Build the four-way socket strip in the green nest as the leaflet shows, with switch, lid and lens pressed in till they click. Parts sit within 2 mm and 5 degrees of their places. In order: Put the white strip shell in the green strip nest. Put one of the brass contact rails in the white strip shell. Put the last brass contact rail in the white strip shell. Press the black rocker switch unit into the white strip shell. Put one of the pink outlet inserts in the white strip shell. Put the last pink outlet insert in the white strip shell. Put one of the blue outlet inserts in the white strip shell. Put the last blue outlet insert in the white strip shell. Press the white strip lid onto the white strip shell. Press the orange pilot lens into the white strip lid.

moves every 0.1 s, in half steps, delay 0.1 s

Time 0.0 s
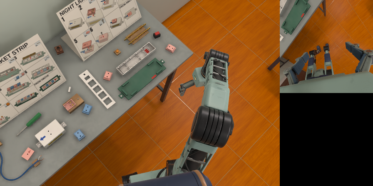C569 R579803371500600500598500522138e555688300

hold
B501499502
B503495506
B505491511
B508486517
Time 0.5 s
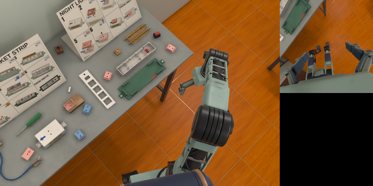C569 R579803373500600500597500523138e555688300

B510481523
B513477528
B515475532
B517471536
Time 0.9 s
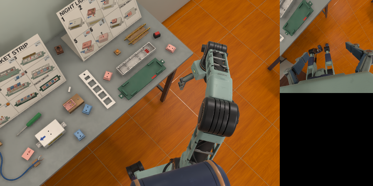C569 R578803381500600500595500530138e560688306

B519468539
B520467541
B521466544
B522464545
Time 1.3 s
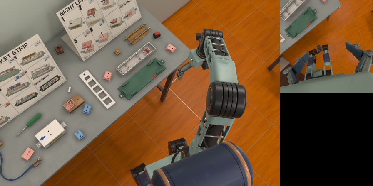C569 R576803395500600500591500541138e566688318

B522463546
B522464545
B521465544
B521466543
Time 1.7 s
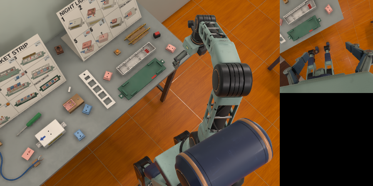C569 R571803410500600500585500553138e572688333

B519468540
B518470537
B515474533
B514477530
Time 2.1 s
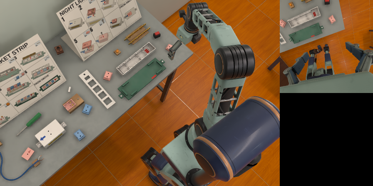C569 R565803423500600500578500563138e575688347

B511481525
B509484519
B506489513
B504493508
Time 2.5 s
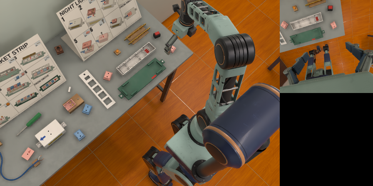C569 R561803430500600500573500568138e577688355

hold
hold
hold
hold
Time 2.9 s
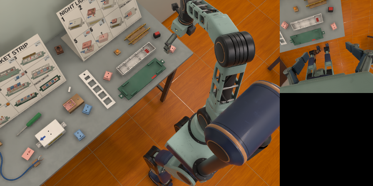C569 R560803431500600500572500569138e577688357

hold
R497502500500498500467
R494504500500494500500
R489510500500488500500
R483514503500484500500
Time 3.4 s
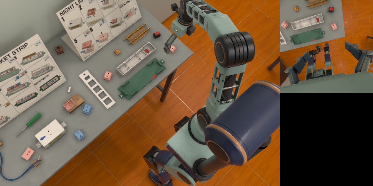C569 R559803430500600500571500570130e577688357

R477518506500478500500
R472520506500472500500
R469522506500470500500
R466524506500468500500
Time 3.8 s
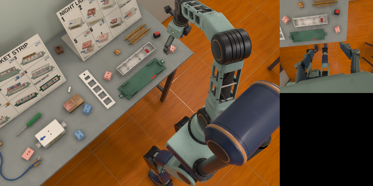C569 R555807431500600500558500581105e575689361

R466526506501468501500
R469526506501468501500
R470526505500466500500
R470526505500466500500
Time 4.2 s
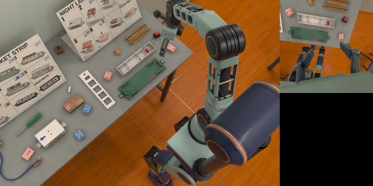C569 R548812432500600500537500593105e572691365

R470524505500470500500
R473522505501472501500
R477520503501476501500
R483516503500482500500
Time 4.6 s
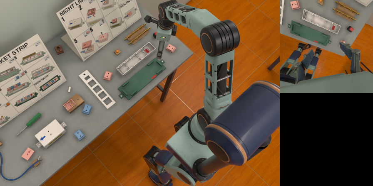C569 R541818433500600500514500599105e569694370

R489512503500488500500
R493508501500492500500
hold
hold
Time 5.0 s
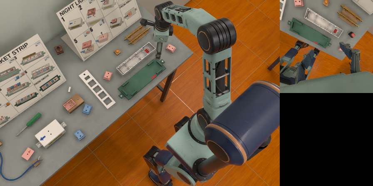C569 R539821434501600500504500600105e568695372

hold
R497502500500498500471
R493504501500494500500
R489510503500488500500
R486516503500484500500
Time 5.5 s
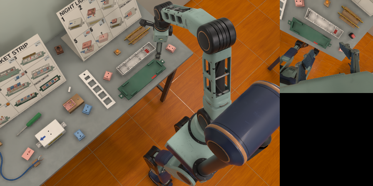C569 R538821434501600500501500600098e567696373

R479524504500478500500
R472528506500472500500
R468530505500470500500
R468532505501468501500
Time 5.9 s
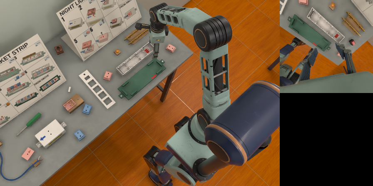C569 R533826435501600500485500599076e565699377

R467534502501466501500
R467534502500466500500
R465532505500468500500
R466532506500468500500
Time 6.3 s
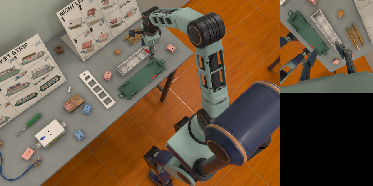C569 R526833436501600500460500592076e562703382

R469532506501468501500
R470530505501470501500
R475522506501476501500
R479518504500482500500
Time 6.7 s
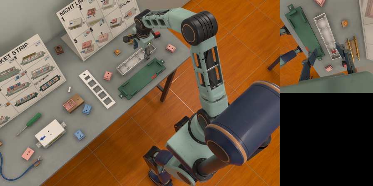C569 R519840437501600500440500580076e558709388

R486512503500488500500
R492506500499492501500
R496502499
hold
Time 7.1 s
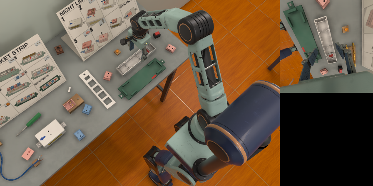C569 R516843437500600500432500573076e557711390

hold
hold
R500504503
R500510503
R500520503
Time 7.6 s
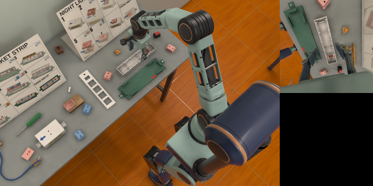C569 R516843437500600500431500573076e557712391

R499530504
R497538503
R499542501
R499540501
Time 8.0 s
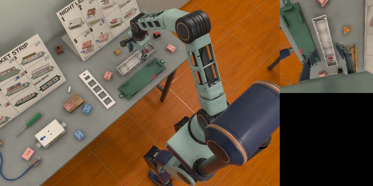C569 R515849438500600500431500573076e555715393

R501536501
R500524503
R501514501
R500506500
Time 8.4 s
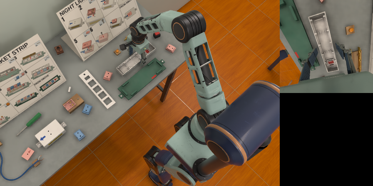C569 R515857439500600500431500573076e553720397

hold
hold
R500500500501500499470
hold
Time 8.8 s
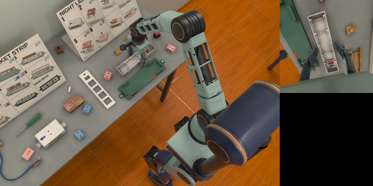C569 R515858439500600500432500573076e553720397

hold
hold
hold
hold
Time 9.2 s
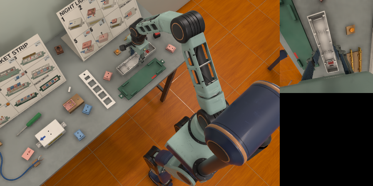C569 R515858439501600500432500573053e552720396

hold
R500500500500500503490
hold
R500500500500500500500
hold
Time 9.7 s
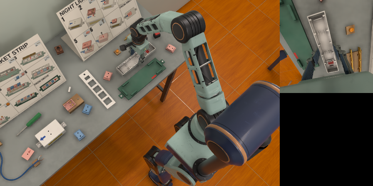C569 R515858439500600501432499573053e553720396

hold
hold
R500496500
R501490499
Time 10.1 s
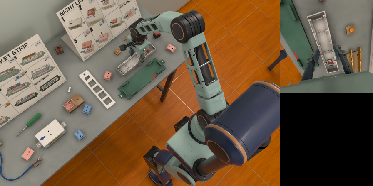C569 R515858439500600501432500573052e552720396

R501480499
R501472499
R501464496
R506466489
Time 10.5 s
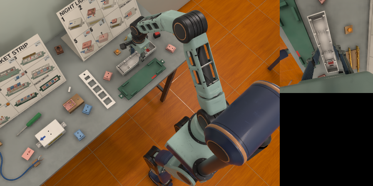C569 R515853438500600501432500573052e554717395

R510476473
R512488456
R515496445
R518500436
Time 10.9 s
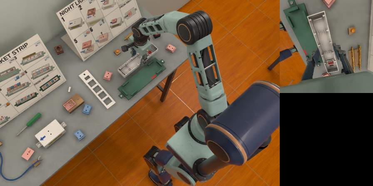C569 R518848431500600501432499573052e556712390

R516502435497500500500
R513502438
R514502446
R515502453
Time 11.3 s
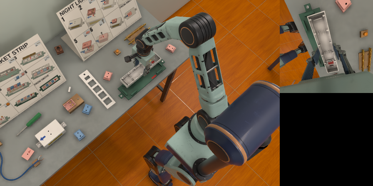C569 R521849419500600500432500573052e556706384

R511508469
R506516486
R501516496
R500512497
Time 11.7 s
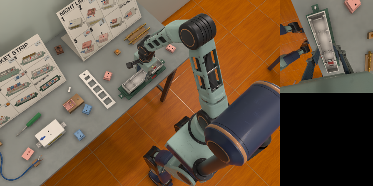C569 R523851412500600500432500573052e556705382

hold
hold
hold
R501500501
R501502501
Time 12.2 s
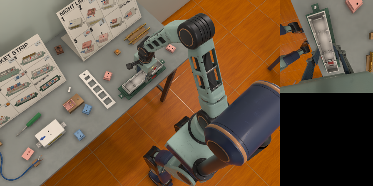C569 R523852412500600500432500573052e555706383

R501506501
R501508501
R499508501
R500510503
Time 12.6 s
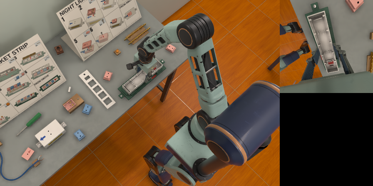C569 R523853412500600500432500573052e555707383

R503512503
R503508503
R501506501
hold
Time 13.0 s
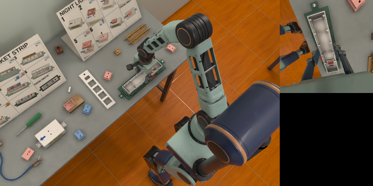C569 R523855412500600500432500573052e554708385

hold
hold
R501504501
R503506500
hold
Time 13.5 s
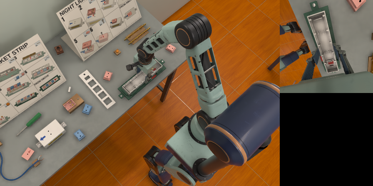C569 R523856412501600500432500573053e553708384

R503506500500500500517
hold
hold
hold
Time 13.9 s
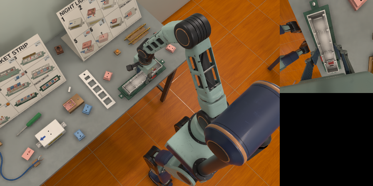C569 R524857412501600500432500573065e553708385

hold
hold
R500494500
R500488500
R499476499
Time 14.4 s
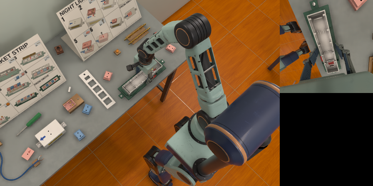C569 R524856412501600500432500573070e553708385

R500464500500500500460
R499458510500500500460
R493460524500500500460
R485476550500500500460
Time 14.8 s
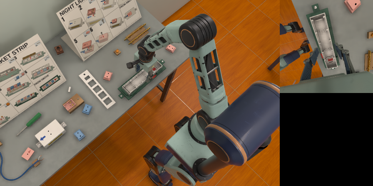C569 R523849413500600501432500573062e557704381

R478492568501500499466
R474502578
R471502581503500497500e476534530
R471500581
